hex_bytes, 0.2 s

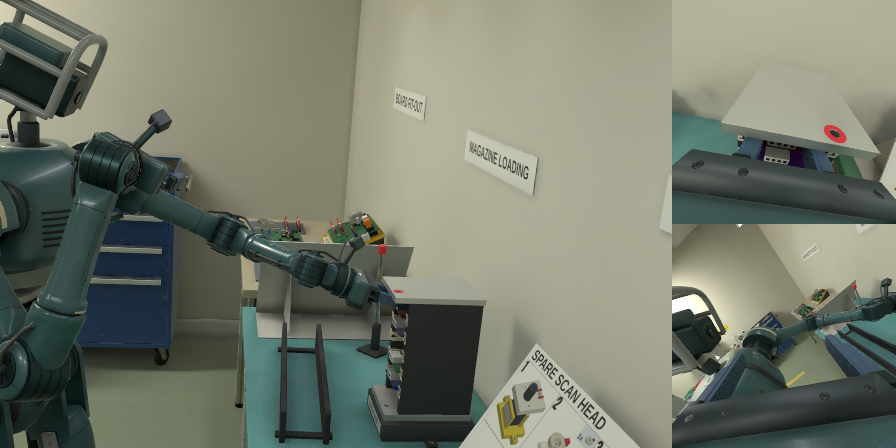R -294 211 1218, 1 12 99, 91 42 -6, 110. L 181 520 1527, 95 29 12, 12 -1 -99, 44. Base. Camera 798, 2 23 97, 100 -8 0

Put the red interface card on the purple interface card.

8008008008008008000007FC7FE7F18008008008B48048017FF
